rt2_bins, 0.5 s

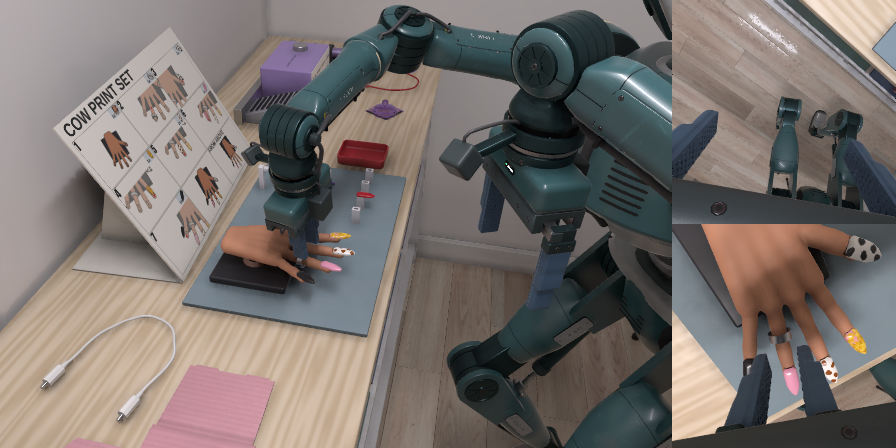R 537 -65 94, -11 -14 -98, -60 -78 17, 24. L 367 219 277, 0 0 -100, 0 -100 0, 110. Base. Camera 635 644 666, -16 -78 -60, -98 19 1

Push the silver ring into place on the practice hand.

0 129 129 133 128 128 128 199 128 128 128 128 128 128 0 128 128 128
